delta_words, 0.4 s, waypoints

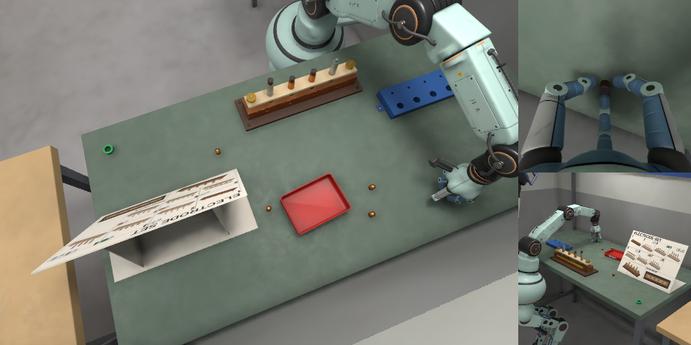R 517 744 169, 5 99 -9, 90 -1 43, 28, tips 0 -22 147, 19 11 146, -19 11 147. Base. Camera 760, -2 95 30, 100 2 0

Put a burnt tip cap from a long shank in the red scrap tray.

R down 1 near 1 tipaway 0 close 14t500507500i495497501m507496500 B500500500
